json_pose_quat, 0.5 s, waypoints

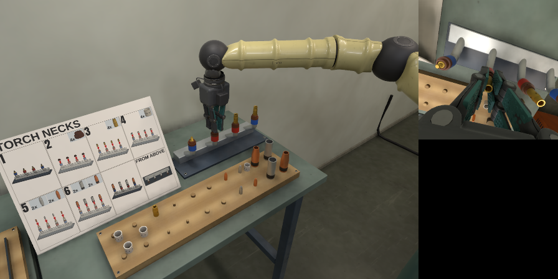R 809 145 123, 0 0 -100, 25 -97 0, 11. Camera 55 452 643, 76 -29 -58, -37 -93 -2
{"arm": {"position": [0.809, 0.145, 0.123], "rotation": [0.001, -0.992, -0.124, -0.001], "gripper": 0.011}}

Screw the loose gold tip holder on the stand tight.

{"arm": {"position": [0.809, 0.144, 0.123], "rotation": [0.001, -0.921, 0.389, -0.002], "gripper": 0.000}}
